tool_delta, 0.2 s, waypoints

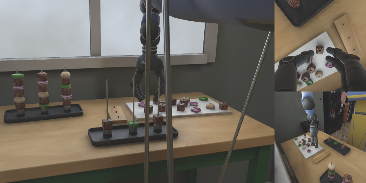R 51 331 1154, 0 100 0, -93 0 36, 37, tips 0 -31 177, 15 29 178, -15 29 178. Camera 414, 0 26 97, 100 -2 0

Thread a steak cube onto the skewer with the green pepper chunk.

R500500502500500500501t500500500i500500500m500500500
